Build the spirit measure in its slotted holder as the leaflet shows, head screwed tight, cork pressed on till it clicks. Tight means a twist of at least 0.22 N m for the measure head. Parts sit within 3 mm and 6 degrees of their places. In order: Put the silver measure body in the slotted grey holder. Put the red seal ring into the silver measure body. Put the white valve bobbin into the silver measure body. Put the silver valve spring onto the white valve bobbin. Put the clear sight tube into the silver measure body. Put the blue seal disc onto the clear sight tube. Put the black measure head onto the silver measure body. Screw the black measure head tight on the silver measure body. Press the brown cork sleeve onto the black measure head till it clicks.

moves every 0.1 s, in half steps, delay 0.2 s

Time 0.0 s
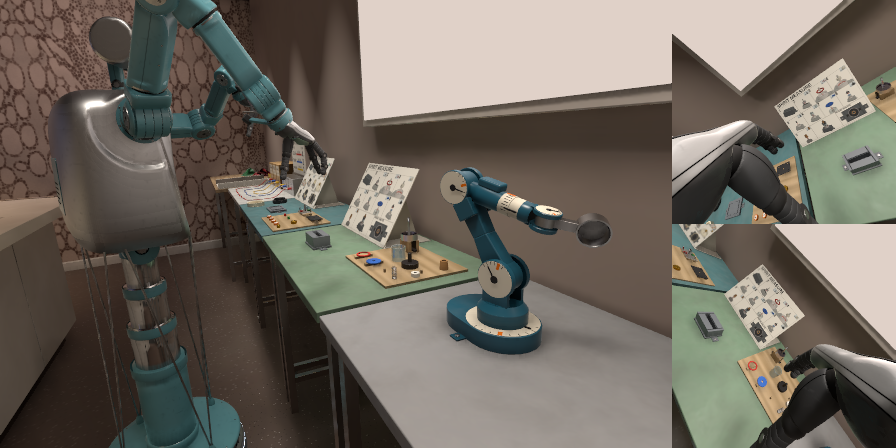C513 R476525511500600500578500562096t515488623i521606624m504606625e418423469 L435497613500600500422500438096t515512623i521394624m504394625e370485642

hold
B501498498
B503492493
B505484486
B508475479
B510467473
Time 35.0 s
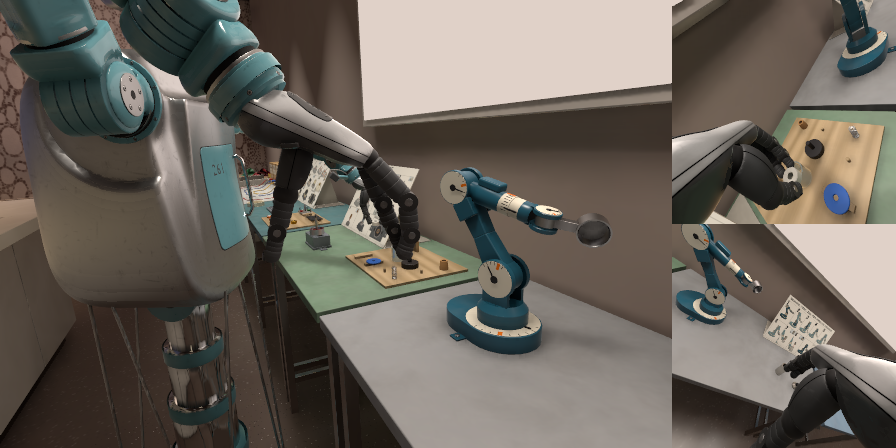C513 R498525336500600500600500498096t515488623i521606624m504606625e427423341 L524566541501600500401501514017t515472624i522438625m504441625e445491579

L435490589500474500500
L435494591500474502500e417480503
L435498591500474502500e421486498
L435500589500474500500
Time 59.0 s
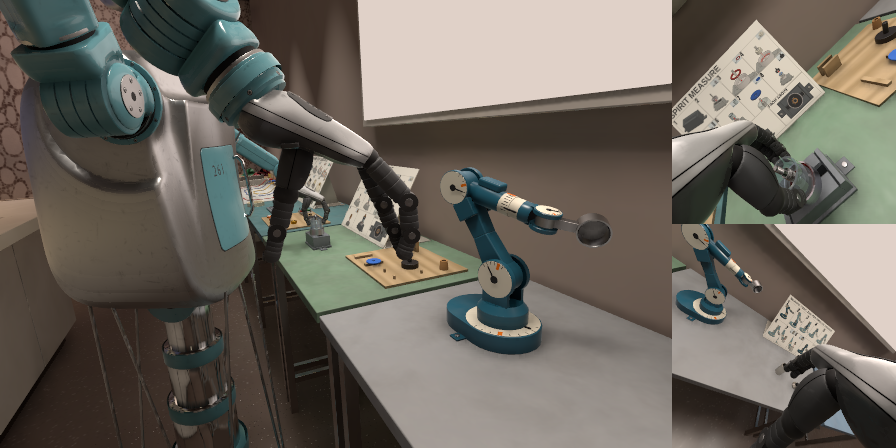C513 R498525336500600500600500498096t515488623i521606624m504606625e427423341 L476580606500600500405500467042t515482624i521425625m504425626e400488578

L521450468500496500500t500505500i500495500m500494500e475498491
L539454439500488500500t500509500i500490500m500491500e482512494
L553470422500476500500e499532496
L556488417500466500500i500495500e521544503
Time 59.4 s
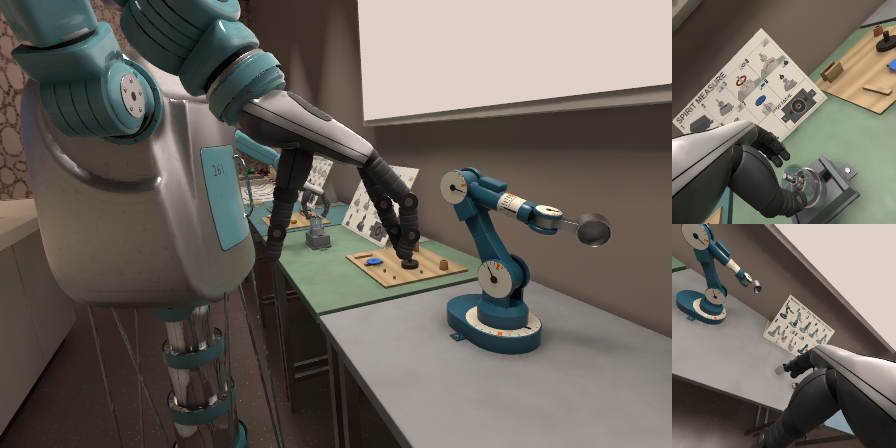C513 R498525336500600500600500498096t515488623i521606624m504606625e427423341 L477573603500600500406500467048t515485624i521422625m504421626e396487577

L557500419500462500500e546538512
L554502424500460500500e569506523
L549504429500460500500e595482527
L547504431500460500500e613470525
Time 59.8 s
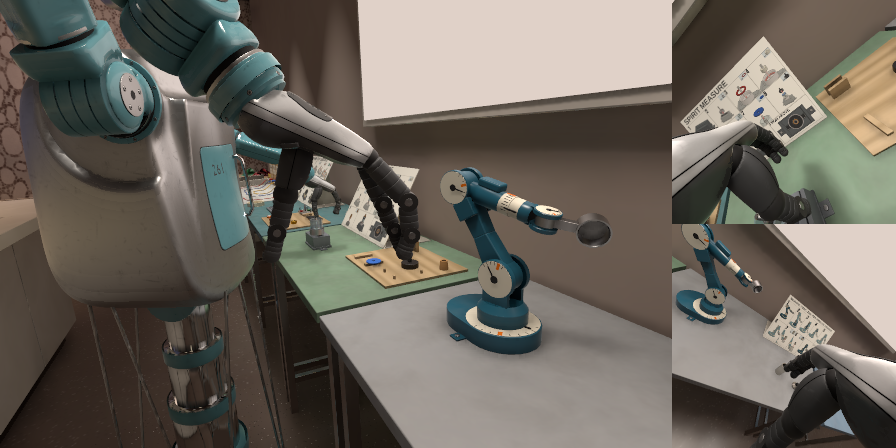C513 R498525336500600500600500498096t515488623i521606624m504606625e427423341 L488569587499600500415499447063t515492624i521414625m504414626e400494577

L546506434500460498500e625468518
L546506434500460498500
L545508430500460500500
L549508429500460500500e638496476
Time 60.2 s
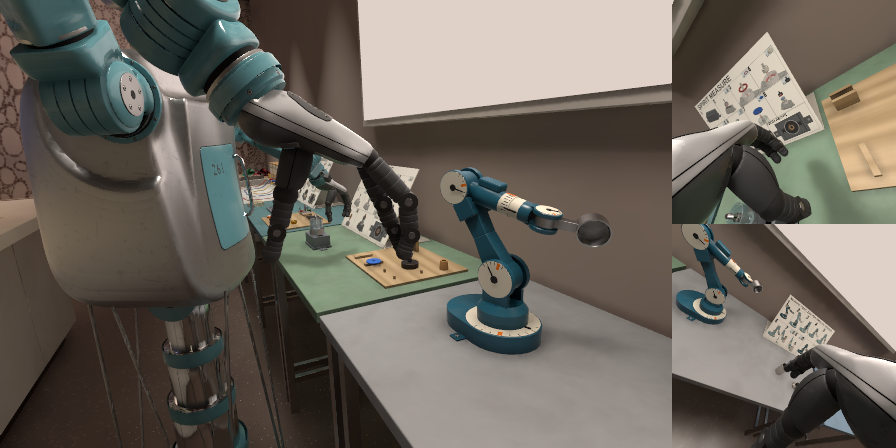C513 R498525336500600500600500498096t515488623i521606624m504606625e427423341 L498569572500600500433500426063t515492624i521414625m504414626e422489582

L550512425500460500500
L551516422498460500500
L557518419500462500500
L558528414500464500500
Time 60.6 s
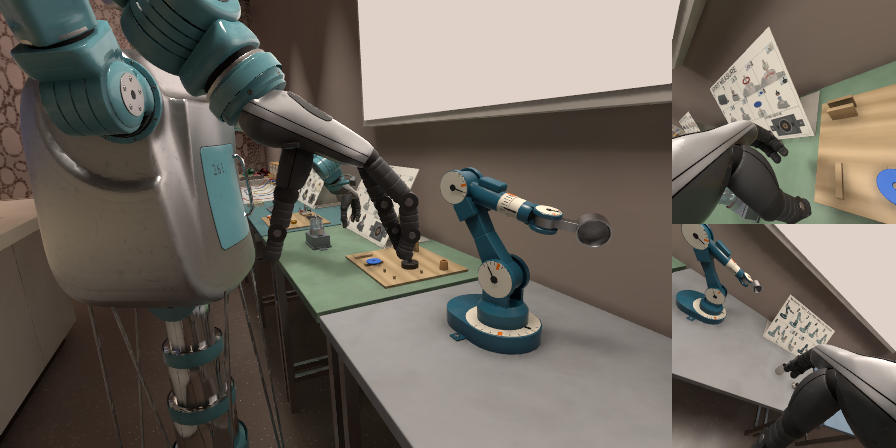C513 R498525336500600500600500498096t515488623i521606624m504606625e427423341 L507571560500600500454500411063t515492624i521414625m504414626e450488577

L548540423500476500500
L536548442
L519546469e538524460
L507538488
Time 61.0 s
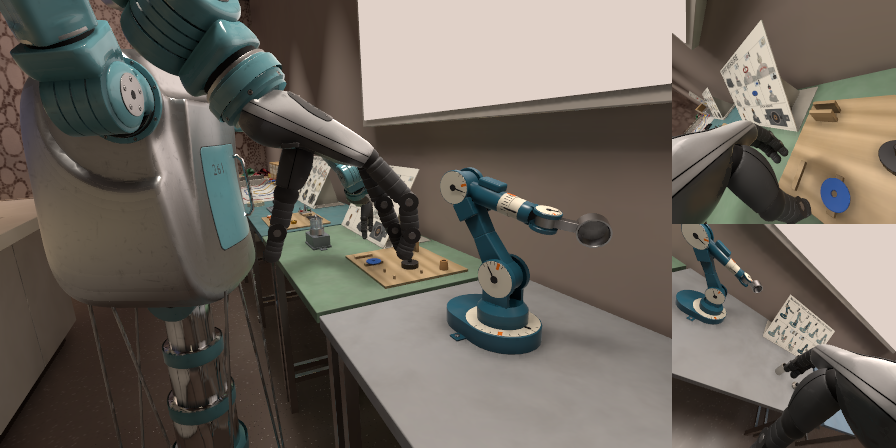C513 R498525336500600500600500498096t515488623i521606624m504606625e427423341 L519577541500600500480500402063t515492624i521414625m504414626e473493563

L501522498
hold
hold
L500500500
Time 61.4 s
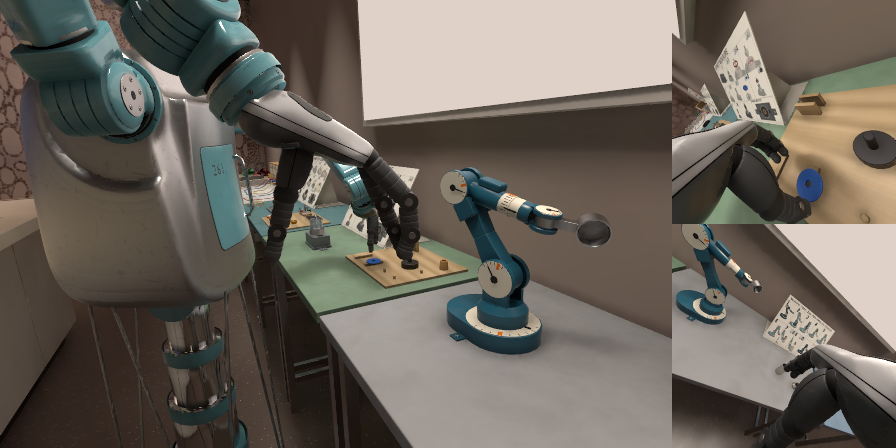C513 R498525336500600500600500498096t515488623i521606624m504606625e427423341 L522585537500600500481500402063t515492624i521414625m504414626e478497558

hold
L500508500t500499500i500501500m500501500
L501522498
L501536498
L502546500
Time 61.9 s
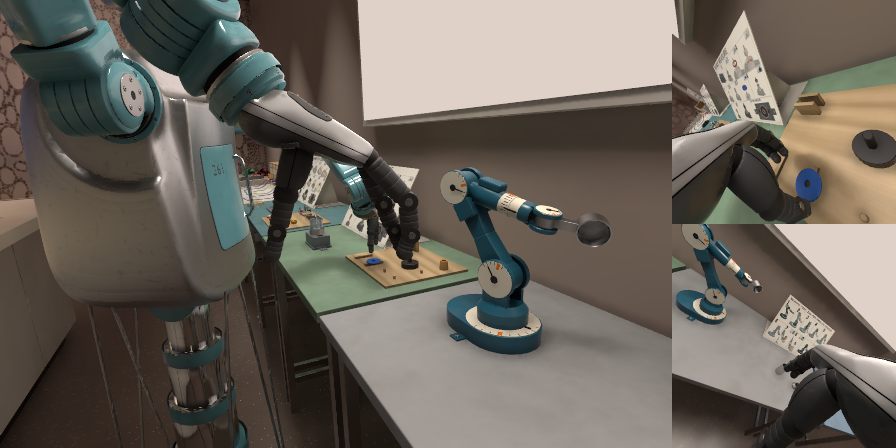C513 R498525336500600500600500498096t515488623i521606624m504606625e427423341 L522586537500600500480500402063t515492624i521414625m504414626e478497558

L502544500t500499500
L500536500t500495500i500503500m500502500
L500522500t500497500
Li500501500m500501500
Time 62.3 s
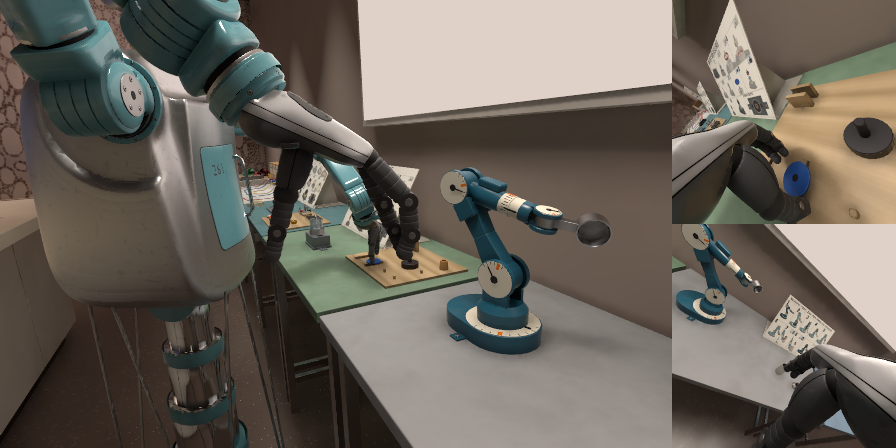C513 R498525336500600500600500498096t515488623i521606624m504606625e427423341 L522594536500600500480500402061t515491624i521415625m504415626e480502555

Lt500494500i500504500m500503500
Lt500499500i500501500m500501500
Lt500495500i500504500m500502500
Lt500499500m500503500
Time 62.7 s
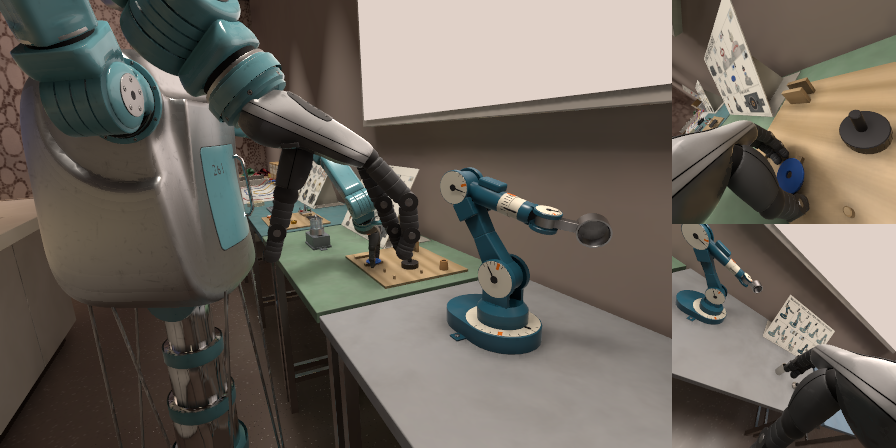C513 R498525336500600500600500498096t515488623i521606624m504606625e427423341 L522597536500600500480500402056t515488624i521417625m504416626e480504554

Lt500496500i500505500m500505500
Lt500496500i500505500m500505500
Li500505500m500506500
Lt500497500i500505500m500506500
Lt500501500i500499500m500506500
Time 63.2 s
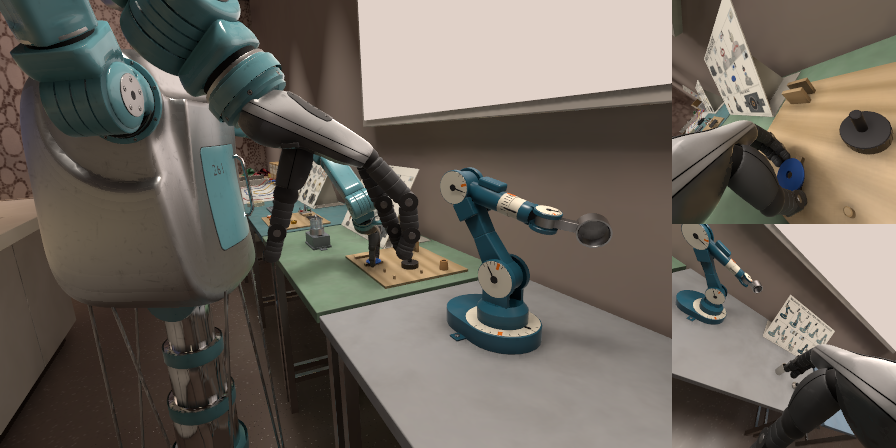C513 R498525336500600500600500498096t515488623i521606624m504606625e427423341 L522597536500600500480500402044t515482624i521424625m504422626e480504554

L500498500t500499500i500501500m500501500
L500490500t500495499i500502499m500500499
L500480500e499484506
L500464500i500503499m500501499e500474510
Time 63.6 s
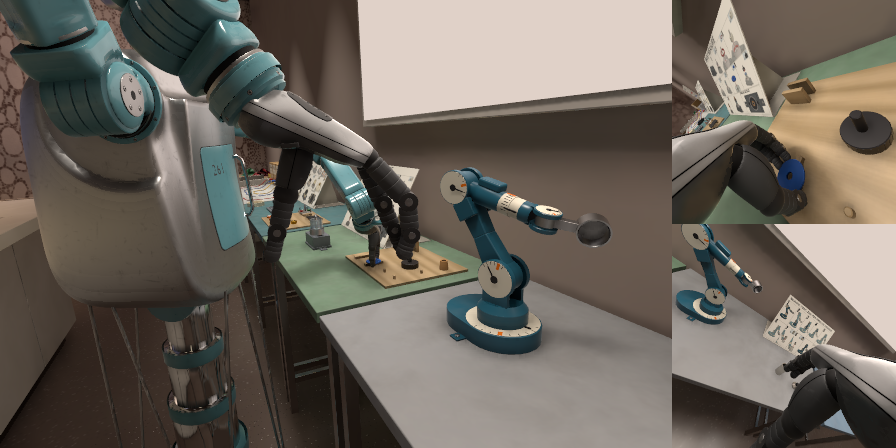C513 R498525336500600500600500498096t515488623i521606624m504606625e427423341 L522597536500600500480500402042t515483624i521425626m504427626e480504554

L500452498t500496500i500503500m500502500
L498452500
L500458500
L500476500
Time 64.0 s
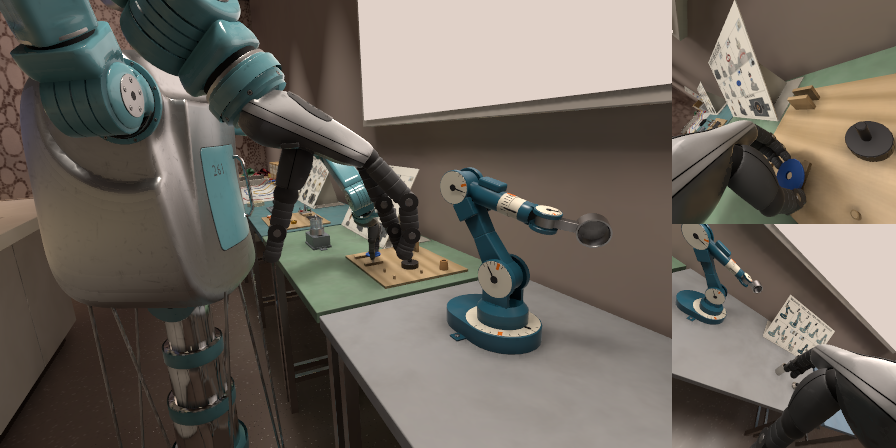C513 R498525336500600500600500498096t515488623i521606624m504606625e427423341 L522591536500600500480500402041t515482624i521426625m504426625e480499556

hold
L500500500
hold
hold
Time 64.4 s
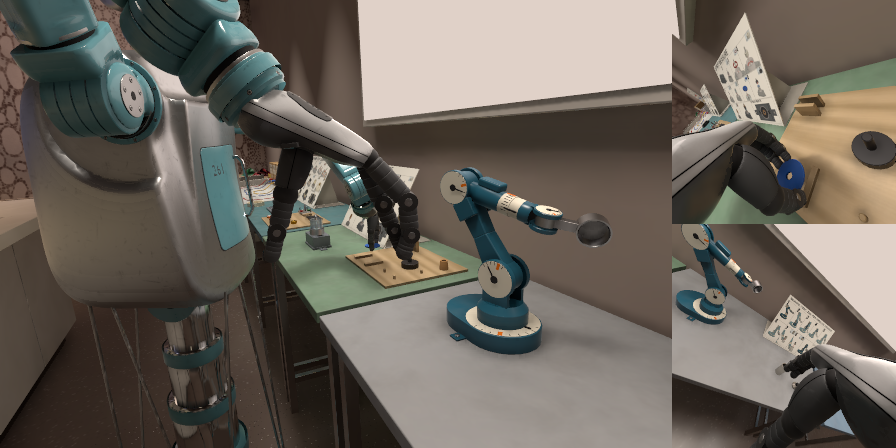C513 R498525336500600500600500498096t515488623i521606624m504606625e427423341 L522584536500600500480500402041t515482624i521426625m504426626e478497558

L489486515500506500500
L477472534500512500500
L465458553500522500500
L457450563500530500500
L454450568498534500500
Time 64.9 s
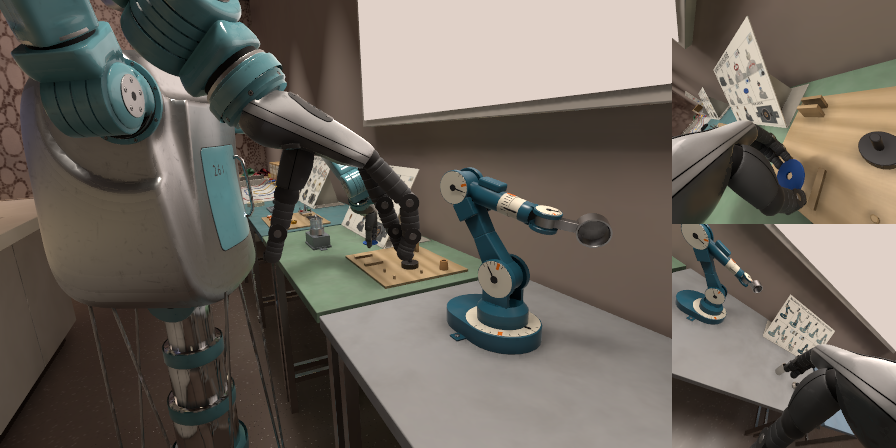C513 R498525336500600500600500498096t515488623i521606624m504606625e427423341 L520582539500600500476500403041t515482624i521426625m504426626e475495562

L456456568499536502500
L455464564500536502500
L455470564502536500500
L455476564500538500500
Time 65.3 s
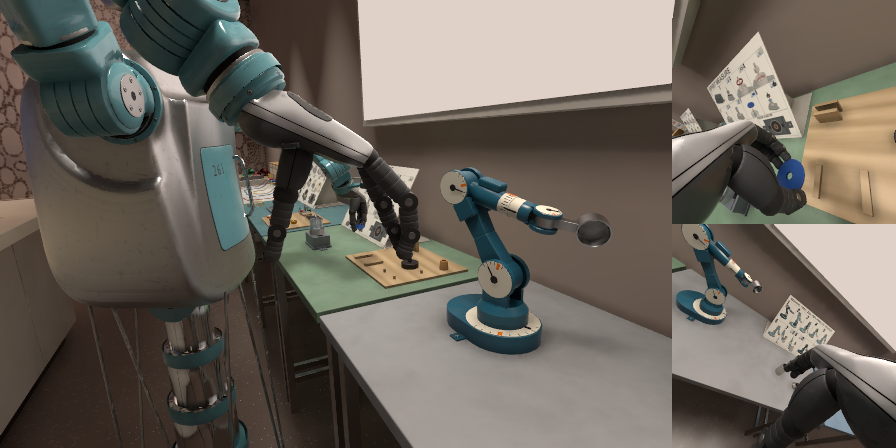C513 R498525336500600500600500498096t515488623i521606624m504606625e427423341 L511572553500600500454499411041t515482624i521426625m504426626e454488576

L455480564500538500500
L458482565500538500500
L458486567500536500500
L455492570500536500500
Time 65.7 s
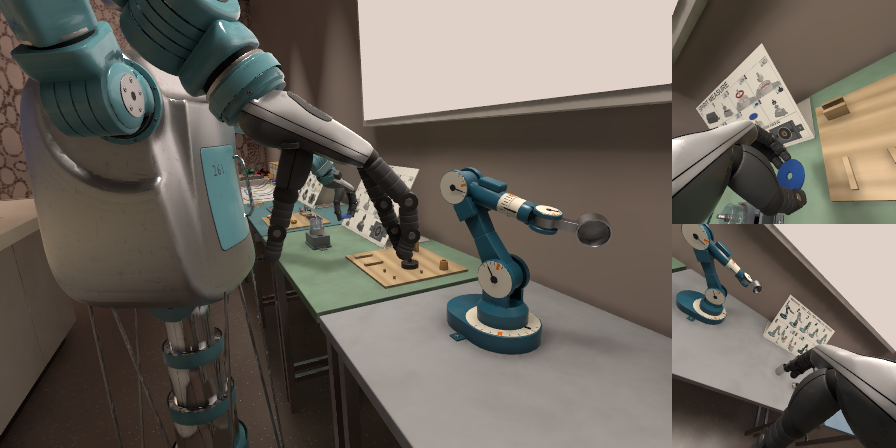C513 R498525336500600500600500498096t515488623i521606624m504606625e427423341 L502566566499600500432500426041t515482624i521426625m504426626e427488582

L449496572500538500500
L445498579500538500500
L444500583500536500500
L444500585500528500500
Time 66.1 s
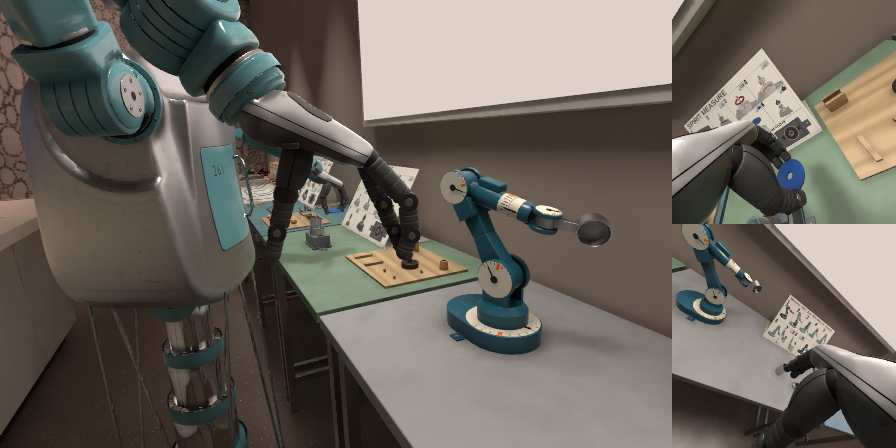C513 R498525336500600500600500498096t515488623i521606624m504606625e427423341 L493564581499600500415499447041t515482624i521426625m504426626e406487580

L446502583500520500500
L455508572500512498500e497468497
L464516558501504498500
L479524534
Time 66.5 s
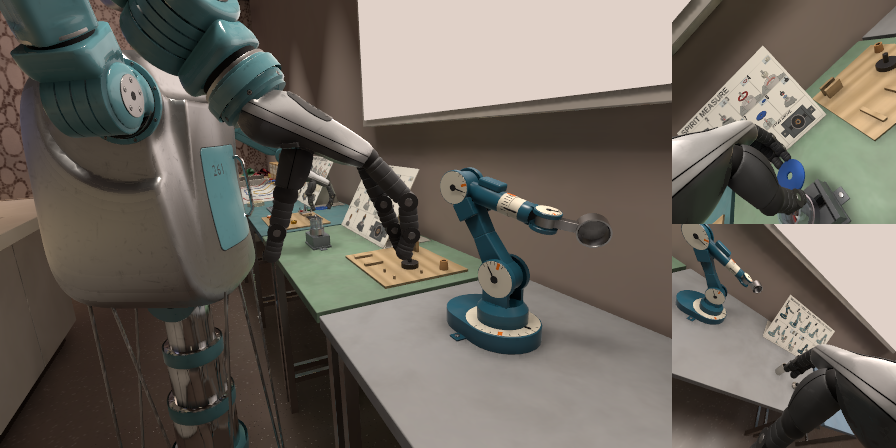C513 R498525336500600500600500498096t515488623i521606624m504606625e427423341 L481565598499600500406499465041t515482624i521426625m504426626e399477577

L491528512500500502500
L499518502
hold
hold
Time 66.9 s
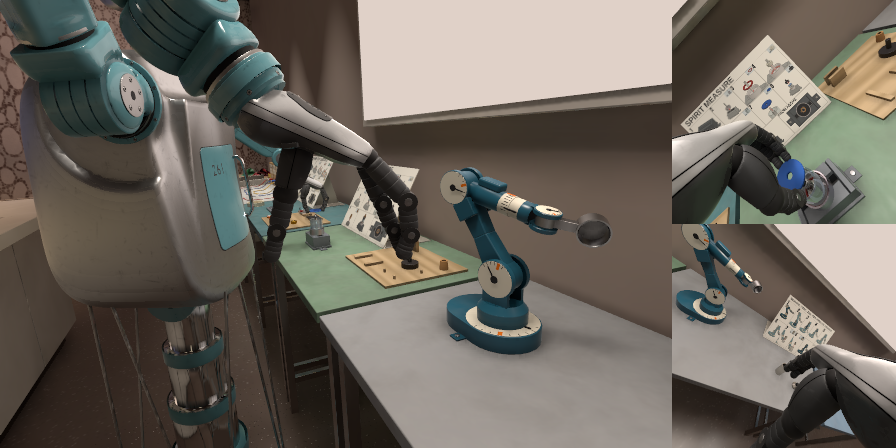C513 R498525336500600500600500498096t515488623i521606624m504606625e427423341 L476569606500600500406500467041t515482624i521426625m504426626e400477578

hold
L500506498
L500512498
L500516500e502510501
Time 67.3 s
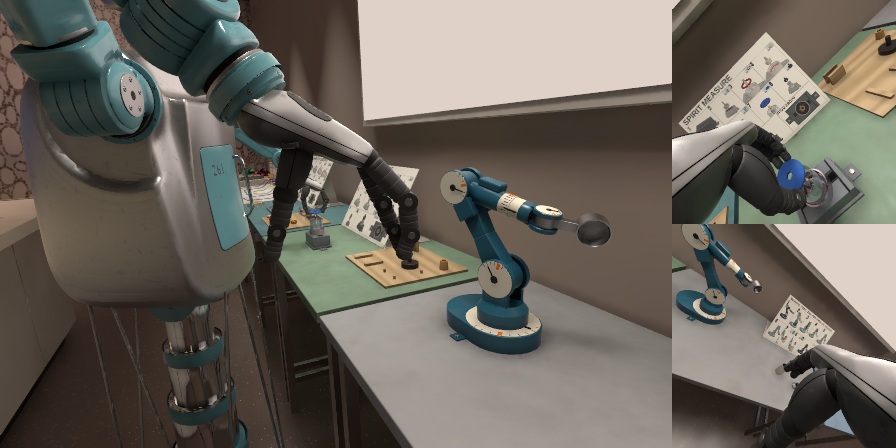C513 R498525336500600500600500498096t515488623i521606624m504606625e427423341 L476570606500600500406500467041t515482624i521426625m504426626e400477578

L500514500
L500508500
hold
hold
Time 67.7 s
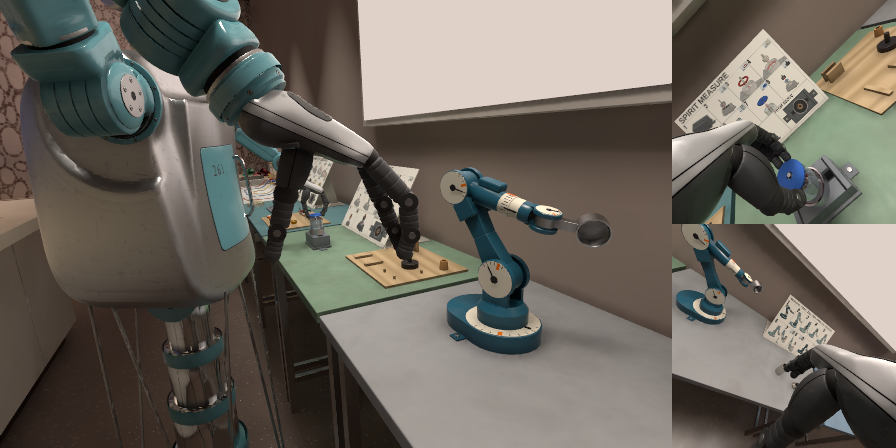C513 R498525336500600500600500498096t515488623i521606624m504606625e427423341 L476572606500600500406500467041t515482624i521426625m504426626e401479578

L500506500
L500512500
L498516500
L498514500t501497500i500502500
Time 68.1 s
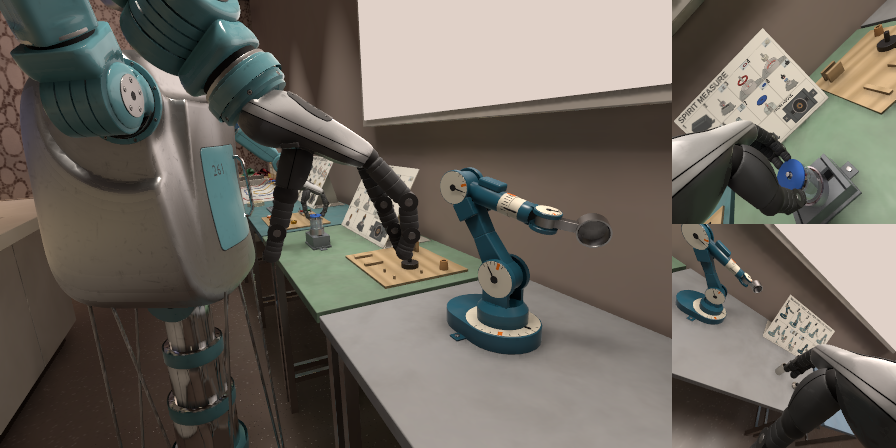C513 R498525336500600500600500498096t515488623i521606624m504606625e427423341 L476573606500600500406500467041t515482624i521426625m504426626e402479578

Lt500499500i500501500m500501500
Lt500501500i500499500m500499500
L498498500t500501500i500499500m500498500
L500494500t500502500i500498500m500498500
